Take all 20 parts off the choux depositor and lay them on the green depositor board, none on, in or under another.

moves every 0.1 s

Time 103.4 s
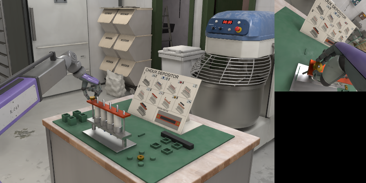C516 R444608591499600498587501550022t516529621i524566623m506566622r492529571l484530561e416561551

R500498498502439500500r500499496l500500498
R500498498502439500500r500499496l500500498
R500498499502439501500
R500498499501438501500t500513496r500500497l500501499
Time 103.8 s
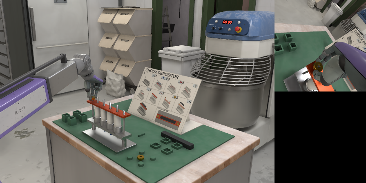C516 R444608591501600499522501597022t515529621i524566623m506566622r492528567l483530558e432561540

R500498499501438501500
R500498499501438501500
R500498499501449502500t500507498i499496499m500497499
R500498499501469502500t500501500i500501500m500501500r500500501l500499500
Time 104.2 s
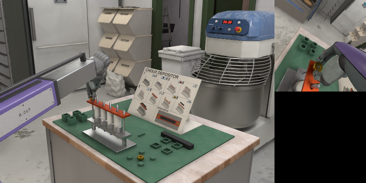C516 R444608591501600500446501584023t515528621i524566622m506566622r492528565l483531557e450561547

R499498499500486502500t500500499
R499498499500493501500t500500499i500501500m500501500
R500499499500495500500i500501500m500501500
R500499498500496500500t499500500i500502500m500502500
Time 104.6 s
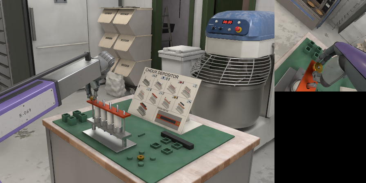C516 R444608592500600500434500576027t516526621i524568622m506568622r492528566l483530557e453561550

R500499498500509500500t499498500i500503500m500503500
R500499499500533501500t499497500
R500498498500552500500t500498500
R499498498500560500500t500498500i500501500m500502500r500500503l500501504
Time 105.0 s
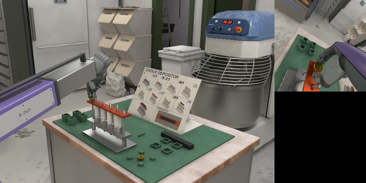C516 R444608591499600499465501594032t515524621i524570622m506570622r492528566l483530557e447561544

R499498498501562499500i500502500l500500505
R499498499501562499500t500499501m500502501r499503506l500501510
R499497499501562499500r499502506l500501506
R500497499501562499500r500502506
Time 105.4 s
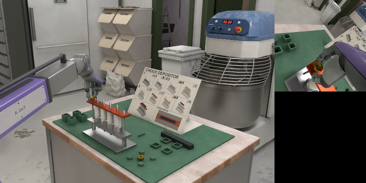C516 R444608591498600499546501589035t515522622i524572623m506573623r491530574l483531565e427561541

R500498499500562498500r500501503l500501502
R500498500500562498500r500501503l500501505
R500498500499562498500
R500498499499562499500l500501502
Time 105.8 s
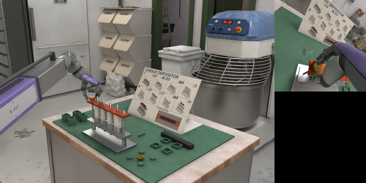C516 R444608591499600501597501526035t515522622i524572623m506573623r491531578l482532569e413561556

R500498499499563499500t500504500i500499501m500496500l500501502
R500498499499562499500t500506500i500498501m500494500
R500498499499550499500i500496500l500500501
R500498499499527500500t500501500m500499500
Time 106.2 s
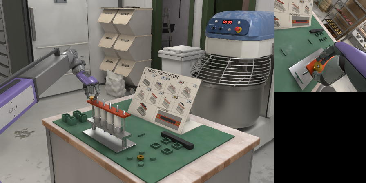C516 R444608591500600501586501449027t515527622i524570623m506568623r491532579l482533570e413560577

Rt501506498i500494499m500497499r500499498
Rt501512496i499493499m500494498r500499496l501499497
R500499499499500500500l501499496
R500498499499497500500i499494499m500494498r500499496l502499496
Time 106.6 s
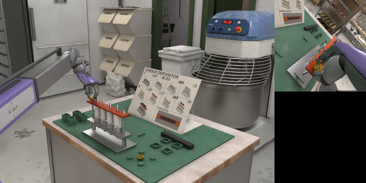C516 R444608591500600500582500443024t515528622i524567623m506567623r492531576l483531567e414560579

R500498499500478500500i499493499r500499496l502499496
R500499498501457500500r500499496l501500496
R500499498501444500500r500499496l501499496
R500499499501441500500t502512497r500499496l501499496
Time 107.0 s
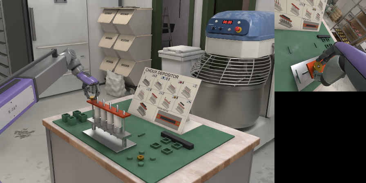C516 R444608591499600500599501486023t515528622i523567623m506566623r492530572l484531562e412561567

R500499499501440500500t501513496m500494498r500499496l500500497
R500499499501440500500i499492498r500499496
R500499499501441500500t501512496i500493498r500499496l500501498
R500499499502441500500t501511497m500495498r500500496
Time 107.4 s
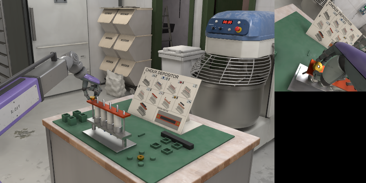C516 R444608591500600498578501562023t515529622i523567623m506566623r492528568l483531558e418561548

R500498499502441500500
R500498499502440501500t502514496i499492499m500493498r500500497
R500499499501441501500t502515495r500500497
R500498499501441501500i498491498
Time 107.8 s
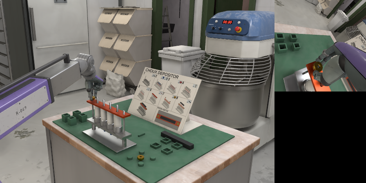C516 R444608591501600499509501600023t515528622i524567623m506566623r492528565l483531557e435561541

R499499499501440502500t502514496i499492498m500494498
R499499499501443502500t501510498i499495499m500496499
R499498499500460502500t500504499i500498500m500499500r500500499l500500501
R499498498500479501500t500501500i500501500m500501500r500500501l500500501
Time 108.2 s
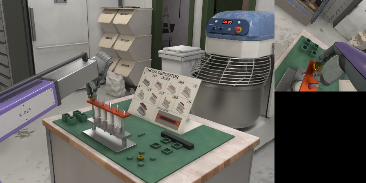C516 R444608592501600501442500581024t515527622i524567623m506566623r492528565l483531557e451561548

R499499498500491501500t500500499i500501500r500500501l501500500
R500499498500495501500t500500499i500502500m500502500r500500499l501500500
R500499499499496501500i500502500r500500499
R500499499499500500500t500498500i500504500m500503500
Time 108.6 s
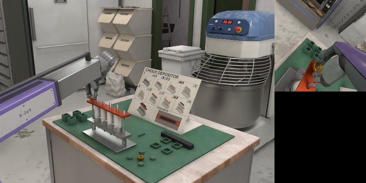C516 R444608591500600500434500575027t515526622i524568623m506568623r492528566l484531557e454561550

R500499499500520500500t500496500i500505500m500505500r500500503l500499503
R500499498500543500500t500495500r499501506l499500508
R500499497500558500500t500498500l499500506
R499498498500562500500l499502509
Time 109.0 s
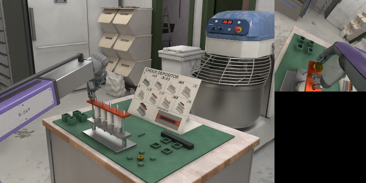C516 R444608591499600499474501597036t515521622i524573623m506573623r492529571l483530562e444561543

R499498499501562499500r500501503
R499498499501561499500r500501503l500501506
R500497499501561499500r500501503
R500497499500562498500r500501503l500501502
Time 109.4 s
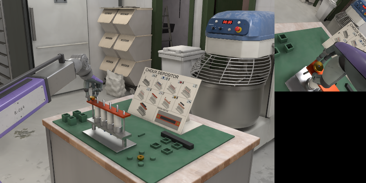C516 R444608591498600499554502584036t515522622i524573623m506573623r492530576l482531569e425561542

R500497499500562498500l500501502
R500498500500562498500
R500498500500562499500
R500498499499562499500t500501500i500498500m500498500
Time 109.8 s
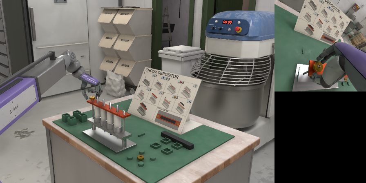C516 R444608591498600501599501516036t515522622i524573623m506573623r492531578l482532570e413561558

R500498499499562499500t500504500i500494500m500495500
R501498499498559499500m500495500
R500498499498542499500t500504500i500494500m500495500
R500499499499522500500t500503500i500494500m500495500
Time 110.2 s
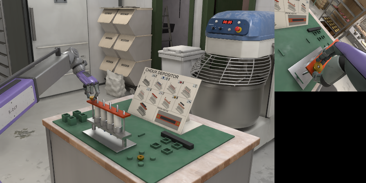C516 R444608592500600501584500445027t515526622i524567623m506568623r492531578l482532570e414560578

R500499498499511500500t500503501i500497500m500499500
R500499499499504500500t500499500m500499499
R500499499500482500500t501506498i499495499m500496498r500500499l501500499
R500499499500457500500t501512496i498492498m500492497r500499496l501499496
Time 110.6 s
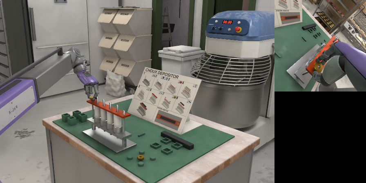C516 R444608592500600500583500444025t515527622i524566623m506567623r492531578l482532570e414560579

R499498498501442500500t501516495i498489498m500490497l502499496
R499498498501438500500r500499496l502499496
R499498498501438500500r500499496l502500496
R499498498501438500500r500499496l501499496
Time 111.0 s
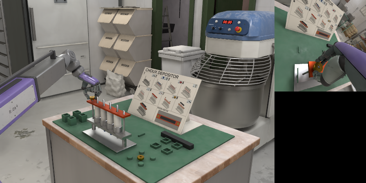C516 R444608592499600499598501521022t515528622i524564623m506565623r492530573l483531565e413561558

R499498498501438500500i499491498m500492497r500499496l501499496
R499498498502438500500r500499496l500499496
R499498498502438500500t502515495r500499496
R500498497502439500500i498492498r500499496l500500498
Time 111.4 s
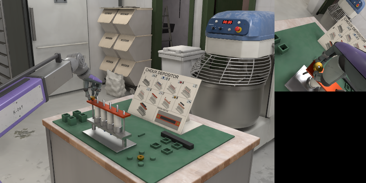C516 R444608592500600499550501587022t514528621i525564623m506566623r492529569l483530559e425561542

R500498498502438501500t504515495r500499496l501501498
R500498498501438501500
R501498498501437501500
R501498498501441501500
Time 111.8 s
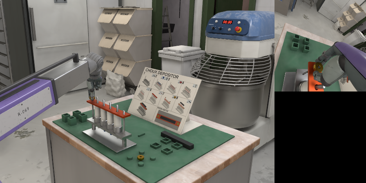C516 R444608592501600499480501598022t514528621i524564623m506566623r492528566l484531557e444561544

R500496498501460502500r500501498
R500494498
hold
hold
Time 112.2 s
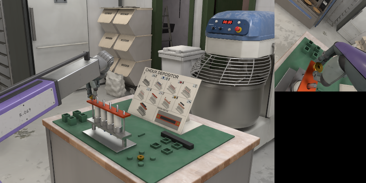C516 R444607591500600500439500579022t515527621i524564623m506565623r492528565l484531557e452560549

R500498499500500500500
Rr499501497
hold
R500497498
R500492498
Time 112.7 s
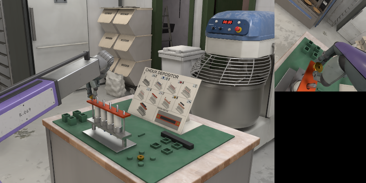C516 R444607591500600500439500579022t515527622i524564623m506565623r492529564l484531556e452560549

R500486498
R501479498
R503474497500501500500
R509477492500504500500
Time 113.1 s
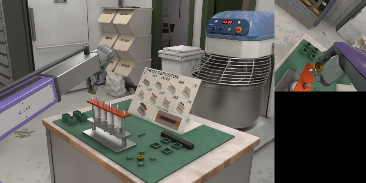C516 R444599591500600500440500580022t515527622i524564623m506565623r492529564l484531556e453554549

R516483486500509500500
R525491478500514500500
R532497473500518500500
R536499470500520500500
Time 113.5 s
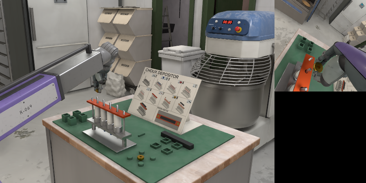C516 R453596584500600500454500589022t515527622i524564623m506565623r492529564l484531556e457551540

R536500470500520500500
R536499470500520500500
R535500470500521500500
R535499471500521499500
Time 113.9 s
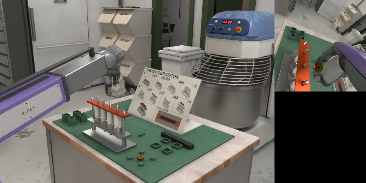C516 R469597571499600500484500599022t515527622i524564623m506565623r492529564l484531556e463551526

R534499471500521499500
R534499471500520499500
R534499472500520500500
R534499472500521500500
